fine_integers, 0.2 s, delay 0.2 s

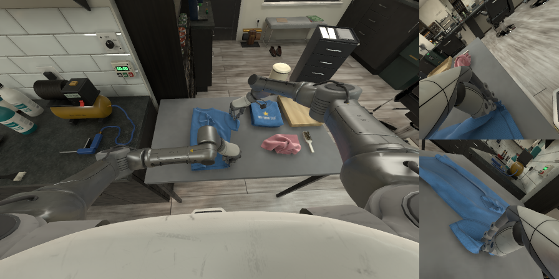R 701 -191 23, 0 6 -100, 0 100 6, 0, tips 17 40 136, 25 52 135, 4 51 135, -11 51 131. L 404 -120 32, 0 0 -100, 1 100 0, 0, tips 17 -43 134, 27 -54 136, 6 -53 136, -11 -51 131. Base. Camera 127 -5 683, 54 -3 -84, -5 -100 0
70109,-19101,2254,-61,-31382,-886,0,1668,4008,13567,2526,5225,13508,354,5067,13529,-1109,5109,13145,40422,-12029,3188,115,31401,-30,0,1731,-4312,13418,2660,-5385,13567,590,-5330,13621,-1111,-5106,13150,0,0,0

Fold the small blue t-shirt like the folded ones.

71530,-18567,4395,-61,-31370,-691,0,2241,8269,11406,1861,3253,12502,568,3964,12903,-1105,5254,13166,40385,-11989,3420,116,31394,-26,0,2224,-8074,11433,1856,-3155,12457,531,-3955,12829,-1112,-5175,13146,18,-1,-1
